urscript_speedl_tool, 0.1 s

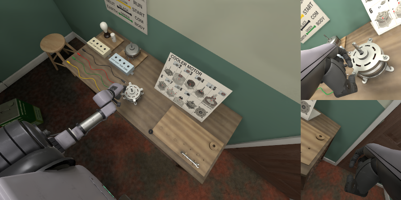R 385 753 -244, 0 100 0, 75 0 66, 8, tips 15 30 109, 22 63 110, 5 43 74, -11 40 66, -27 38 59. L -192 852 376, 3 100 8, -38 9 -92, 9, tips 15 -29 108, 22 -64 110, 5 -43 74, -11 -40 66, -27 -37 60. Base. Head 40 69. Camera 949, 0 93 36, 100 0 0

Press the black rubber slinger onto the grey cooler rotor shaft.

speedl(in_tool([0.000, 0.000, 0.000, 0.00, 0.00, 0.00]), a=5) # right
rq_move(234) # right
set_thumb([0.000, 0.000, 0.000]) # right
set_index([0.000, 0.000, 0.000]) # right
set_middle([0.000, 0.000, 0.000]) # right
set_ring([0.000, 0.000, 0.000]) # right
set_little([0.000, 0.000, 0.000]) # right
speedl(in_tool([0.155, 0.164, -0.004, 0.15, 0.05, 1.17]), a=5) # left
rq_move(197) # left
set_thumb([0.000, 0.030, 0.005]) # left
set_index([0.006, -0.031, 0.000]) # left
set_middle([0.000, 0.000, 0.000]) # left
set_ring([0.000, 0.000, 0.000]) # left
set_little([0.000, 0.000, 0.000]) # left
set_base([0.000, 0.000, 0.00])
set_head([0.00, 0.00])
